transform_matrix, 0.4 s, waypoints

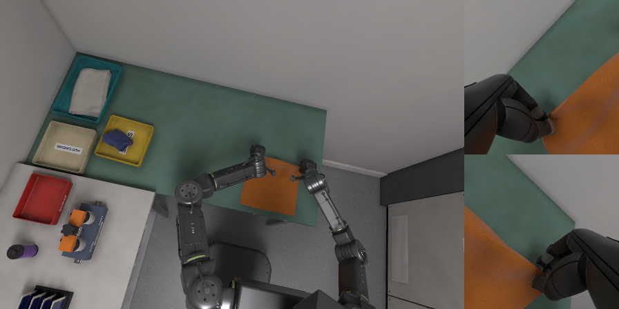R 614 -116 64, 5 0 -100, 100 -4 5, 1, tips 13 35 103, 17 49 105, 3 49 105, -10 44 103, -23 46 92. L 621 91 68, 5 0 -100, -100 6 -5, 0, tips 12 -33 105, 15 -36 103, 4 -43 106, -10 -38 102, -23 -40 92. Base. Camera 217 255 1213, 32 -4 -95, 21 -97 11
right matrix: 0.038 0.998 0.047 0.614 0.999 -0.037 -0.004 -0.116 -0.002 0.047 -0.999 0.064; gripper: 0.001; thumb: 0.013 0.035 0.103; index: 0.017 0.049 0.105; middle: 0.003 0.049 0.105; ring: -0.010 0.044 0.103; little: -0.023 0.046 0.092
left matrix: -0.063 -0.997 0.045 0.621 -0.998 0.063 -0.002 0.091 -0.001 -0.045 -0.999 0.068; gripper: 0.000; thumb: 0.012 -0.033 0.105; index: 0.015 -0.036 0.103; middle: 0.004 -0.043 0.106; ring: -0.010 -0.038 0.102; little: -0.023 -0.040 0.092
base: 0.000 0.000 0.000

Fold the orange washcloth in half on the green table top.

right matrix: 0.044 0.997 0.059 0.608 0.999 -0.044 -0.004 -0.118 -0.002 0.059 -0.998 0.073; gripper: 0.000; thumb: 0.014 0.046 0.098; index: 0.017 0.041 0.102; middle: 0.004 0.045 0.103
left matrix: -0.064 -0.996 0.057 0.618 -0.998 0.064 -0.002 0.092 -0.002 -0.057 -0.998 0.075; thumb: 0.015 -0.052 0.098; index: 0.016 -0.031 0.101; middle: 0.004 -0.037 0.104
